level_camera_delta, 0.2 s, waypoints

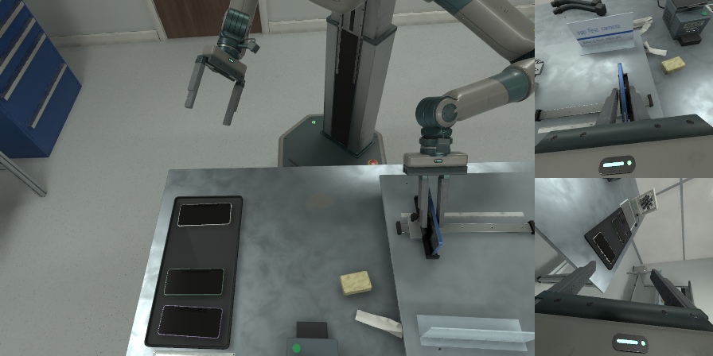R -233 712 701, -33 47 -82, -55 -80 -24, 128. L 312 819 393, -3 71 -70, -100 1 4, 26. Camera 929, -9 83 55, 99 10 0

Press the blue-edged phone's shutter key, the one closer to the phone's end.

R500499500 L500499500500500500500
